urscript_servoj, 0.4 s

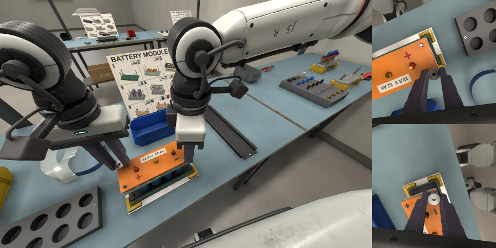R joints 123 30 -103 122 -64 79 13, 324 -82 120, 0 1 -100, -96 29 0, 23. L joints 118 34 -100 119 -67 84 80, 349 103 119, 0 -1 -100, 4 100 -1, 24. Torso joints 304. Base. Camera 148 -23 425, 68 -20 -71, -28 -96 0
servoj([2.1383, 0.5207, -1.7936, 2.1261, -1.1116, 1.3789, 0.2302]) # right
rq_move(208) # right
servoj([2.0562, 0.5960, -1.7489, 2.0831, -1.1744, 1.4615, 1.3891]) # left
rq_move(208) # left
set_torso([0.304])
set_base([0.000, 0.000, 0.0000])

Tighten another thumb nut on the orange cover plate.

servoj([2.2613, 0.4841, -1.9217, 2.1256, -1.0411, 1.2773, 1.0845]) # right
rq_move(230) # right
servoj([1.9649, 0.6144, -1.6549, 2.0937, -1.2240, 1.5326, 0.5145]) # left
rq_move(230) # left
set_torso([0.306])
set_base([0.000, 0.000, 0.0004])
